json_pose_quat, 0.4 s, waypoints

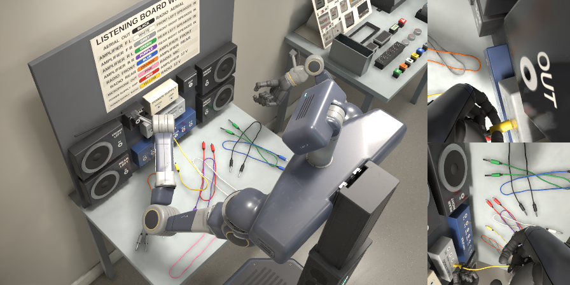R 450 -249 330, 53 85 0, 0 0 -100, 13, tips 17 27 106, 18 66 108, 6 44 74, -10 40 66, -21 39 60. L 627 25 223, 49 -75 -44, 1 -51 86, 0, tips 15 -37 105, 18 -58 109, 6 -45 63, -11 -43 56, -22 -42 51. Base. Camera -272 718 1571, 42 -45 -79, -71 -70 2
{"right": {"position": [0.450, -0.249, 0.330], "rotation": [0.680, -0.680, 0.193, -0.195], "gripper": 0.013, "thumb": [0.017, 0.027, 0.106], "index": [0.018, 0.066, 0.108], "middle": [0.006, 0.044, 0.074], "ring": [-0.010, 0.040, 0.066], "little": [-0.021, 0.039, 0.060]}, "left": {"position": [0.627, 0.025, 0.223], "rotation": [0.480, 0.840, 0.130, 0.219], "gripper": 0.000, "thumb": [0.015, -0.037, 0.105], "index": [0.018, -0.058, 0.109], "middle": [0.006, -0.045, 0.063], "ring": [-0.011, -0.043, 0.056], "little": [-0.022, -0.042, 0.051]}, "base": [0.000, 0.000, 0.000]}

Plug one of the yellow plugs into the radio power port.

{"right": {"position": [0.450, -0.249, 0.329], "rotation": [0.680, -0.680, 0.192, -0.195], "index": [0.017, 0.066, 0.108], "middle": [0.006, 0.044, 0.075], "ring": [-0.010, 0.040, 0.067]}, "left": {"position": [0.634, 0.027, 0.227], "rotation": [0.480, 0.839, 0.128, 0.224], "thumb": [0.020, -0.053, 0.096], "index": [0.022, -0.040, 0.096], "ring": [-0.011, -0.044, 0.056], "little": [-0.022, -0.041, 0.051]}}
